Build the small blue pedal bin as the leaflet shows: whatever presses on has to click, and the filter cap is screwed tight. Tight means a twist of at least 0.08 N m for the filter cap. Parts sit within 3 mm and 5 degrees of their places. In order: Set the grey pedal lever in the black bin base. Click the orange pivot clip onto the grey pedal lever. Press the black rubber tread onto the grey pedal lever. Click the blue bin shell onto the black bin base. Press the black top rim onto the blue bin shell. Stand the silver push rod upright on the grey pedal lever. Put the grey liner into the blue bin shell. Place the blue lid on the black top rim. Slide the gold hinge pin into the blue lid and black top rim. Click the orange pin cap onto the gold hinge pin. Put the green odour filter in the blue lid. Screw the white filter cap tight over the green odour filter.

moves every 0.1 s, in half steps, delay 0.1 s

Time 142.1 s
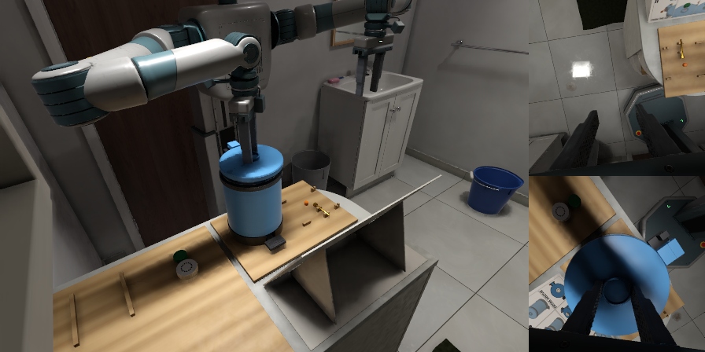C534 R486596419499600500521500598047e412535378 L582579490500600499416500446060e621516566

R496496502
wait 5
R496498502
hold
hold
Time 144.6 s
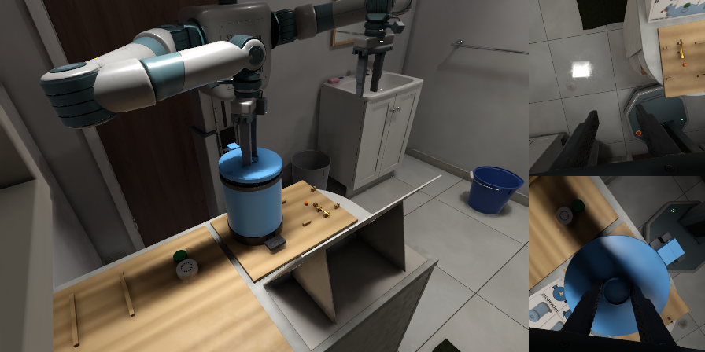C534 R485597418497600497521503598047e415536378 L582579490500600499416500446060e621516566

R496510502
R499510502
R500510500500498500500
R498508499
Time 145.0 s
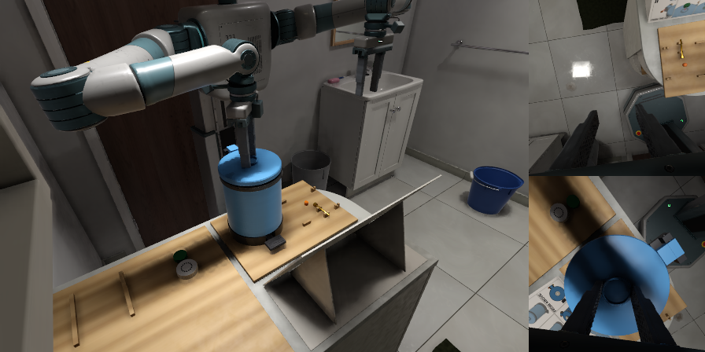C534 R485599418500600500522500598047e410537379 L582579490500600499416500446060e621516565

hold
hold
hold
hold
R498498503
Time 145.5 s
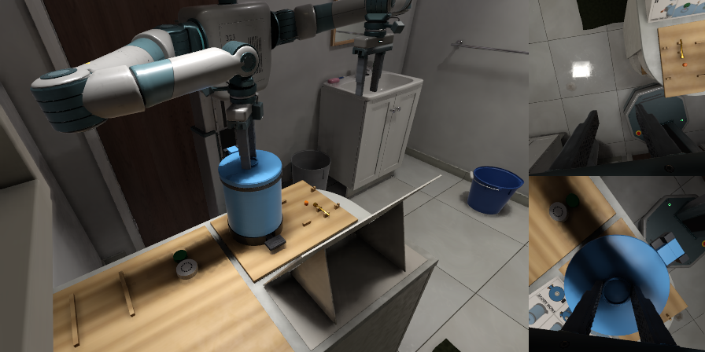C534 R485600418500600500522500598047e410538379 L582579490500600499416500446060e621516565

R499498504500496500500
hold
hold
hold
hold
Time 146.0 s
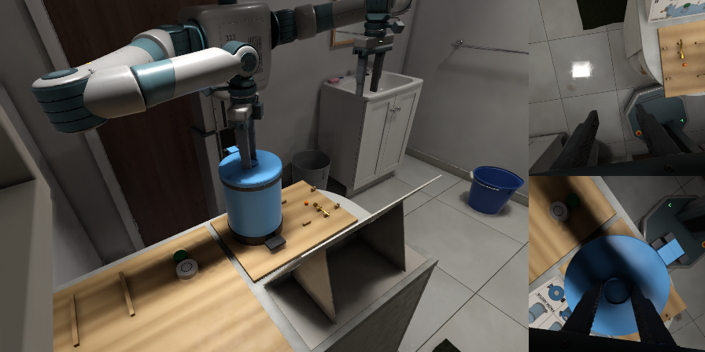C534 R485600418500600500521500598047e410538379 L582579490500600499416500446060e621516565

R496498502500500500500
R496498505
hold
hold
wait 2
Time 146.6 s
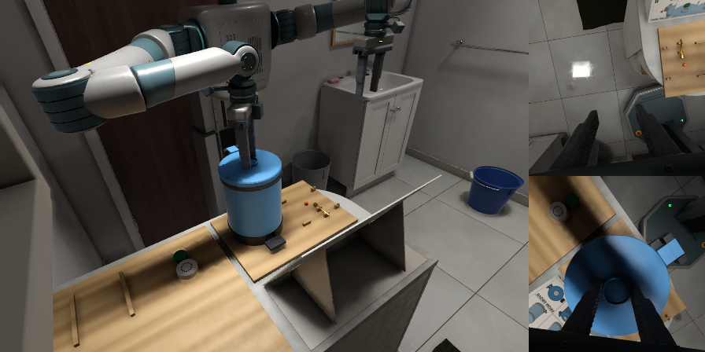C534 R485600419500600500521500598047e410538379 L582579490500600499416500446060e621516565

R499500502500500500514
R499500502500500500512
hold
hold
R500482503500506500500
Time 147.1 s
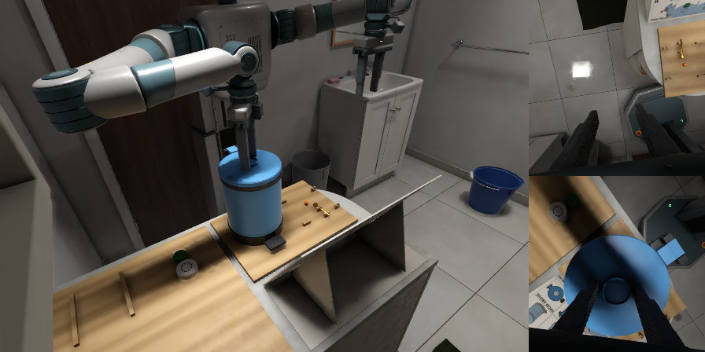C534 R485600419500600500521500598059e410538379 L582579490500600499416500446060e621516565

R504454505500514503500
R516436512500538510500e556458492
R534438521498572519500e596452493
R550456530495602526500e630456493
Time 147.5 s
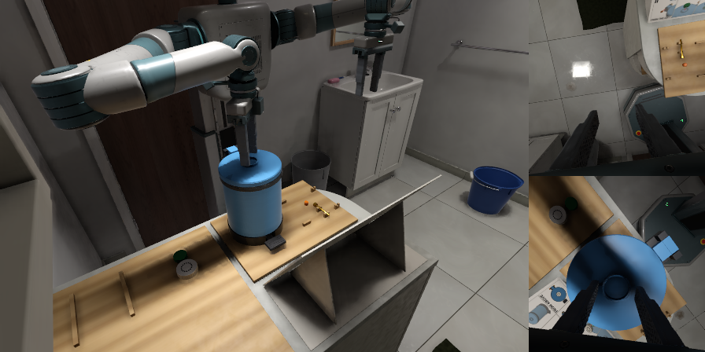C534 R485596419499600500528500596059e412535378 L582579490500600499416500446060e621516565

R561480536490624533500e653468500
R565498537485632536471e657474508
R564510538477636537500e651452516
R561520539471636538500e646452526
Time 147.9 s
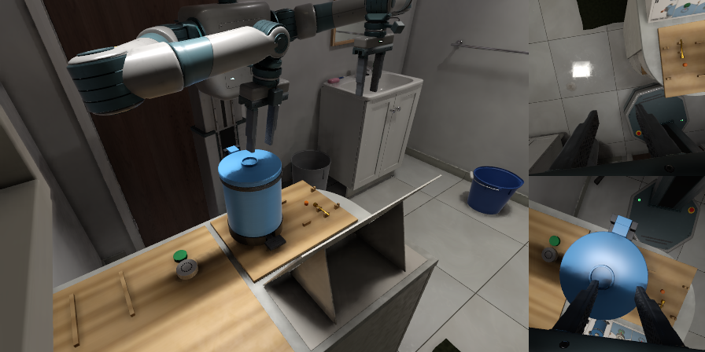C534 R494591424483599502575512565057e433529378 L582579490500600499416500446060e621516565

R559526538463636539500e641460532
R561532539455634539500e641478539
R561538539450632540500e641492546
R563544540444628541500e640500554
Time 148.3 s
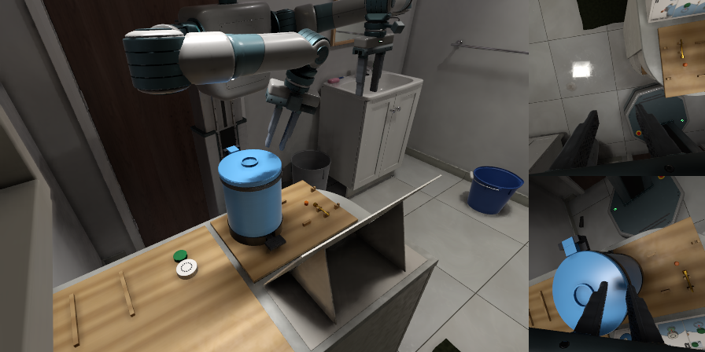C534 R503595430464593504593536497030e456523382 L582579490500600499416500446060e621516565

R563550540440624540500e635506560
R564558541434620540500
R566570542427616540500
R567586541424608540500
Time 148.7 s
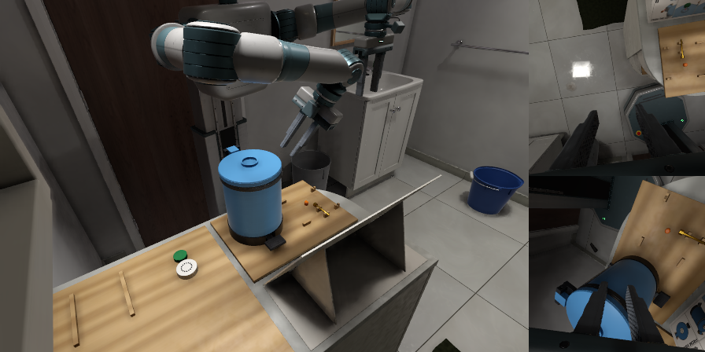C534 R513602436447585507559542431030e477523391 L582579490500600499416500446060e621516565

R562608537423600539500
R550632533431584535500
R532654524448560526500
R515662516466536515500
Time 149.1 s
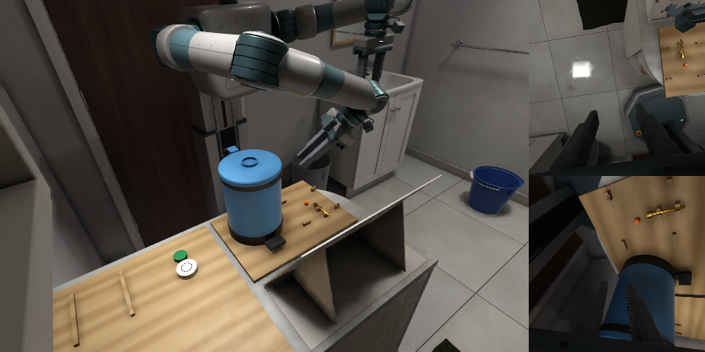C534 R523614441434575509510519402030e497532405 L582579490500600499416500446060e621516565

R505650506
R499618502
R497574500
hold
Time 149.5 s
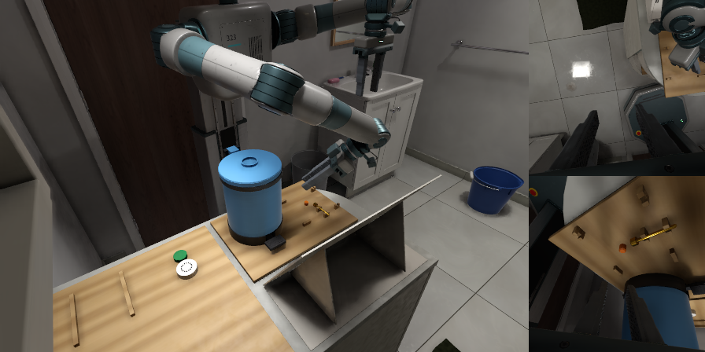C534 R526638443429570510487501401030e504549413 L582579490500600499416500446060e621516565

hold
hold
hold
hold
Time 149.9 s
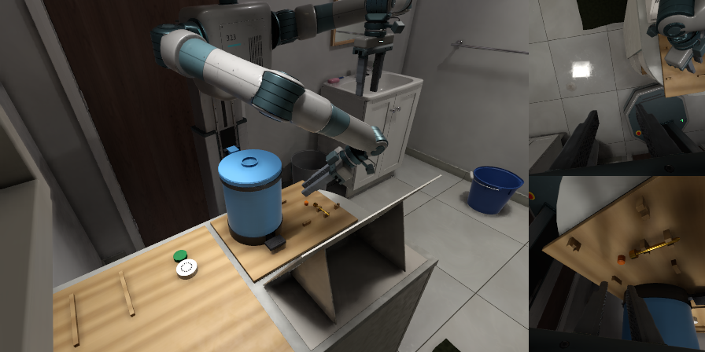C534 R526645443429570509487500401030e505552414 L582579490500600499416499446060e621516565

hold
hold
R497498498
hold
hold
R496498499
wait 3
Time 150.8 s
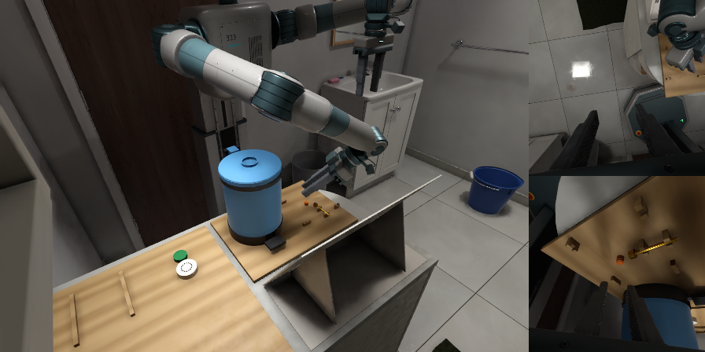C534 R526645443430571509488500401030e504552414 L582579490500600499416499446060e621516565

R500526500
R501552498498500499500
R503568500
R502564501e511546531
R500548500e511534526
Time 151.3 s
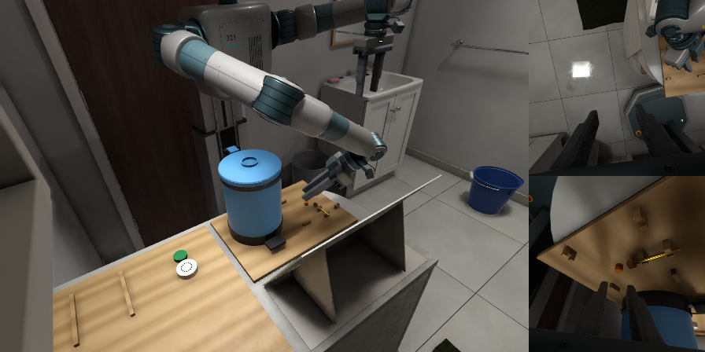C534 R526651443430571509487500401030e505556416 L582579490500600499416500446060e621516565

R499532502
hold
R497508500
hold
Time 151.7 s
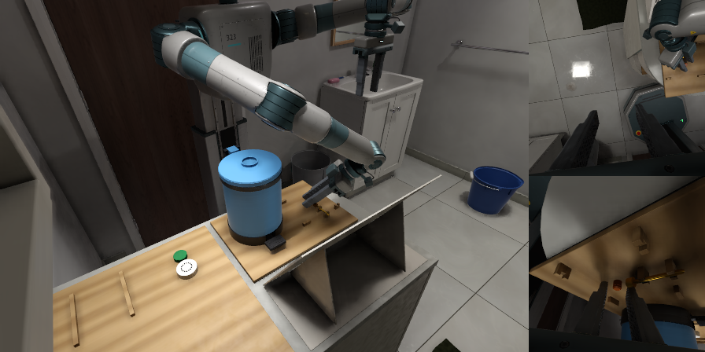C534 R527657443430571509487500401030e506560419 L582579490500600499416499446060e621516565

hold
hold
hold
R497498500500500500470
hold
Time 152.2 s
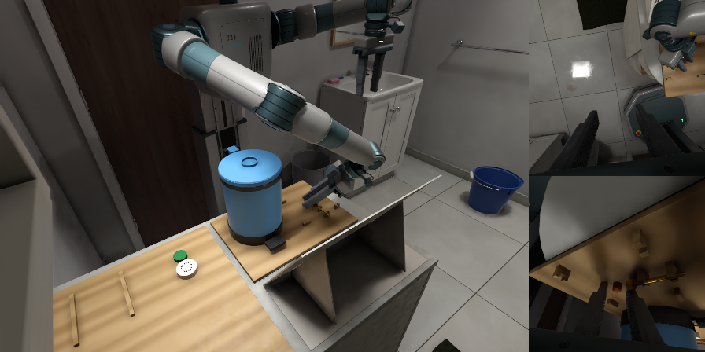C534 R527658443430571509488500401030e506561419 L582579490500600499416499446060e621516565

hold
hold
R497476500
R497438500
